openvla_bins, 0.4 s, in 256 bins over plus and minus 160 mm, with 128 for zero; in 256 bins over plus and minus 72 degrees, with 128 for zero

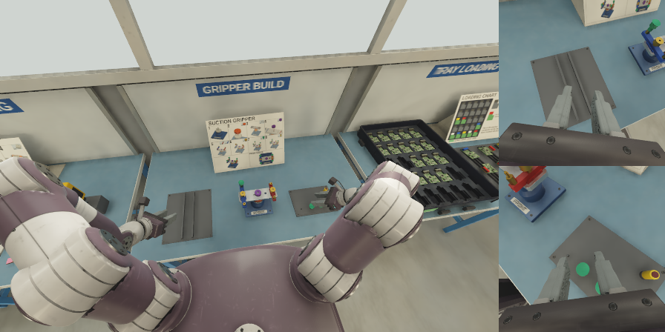R 318 159 881, -54 20 82, 52 -68 51, 40. L -312 192 722, 22 -4 97, 94 28 -20, 32. Base. Camera 892, 0 -60 -80

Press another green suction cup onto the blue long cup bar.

129 137 141 128 128 128 108 128 128 128 128 128 128 87 128 128 128
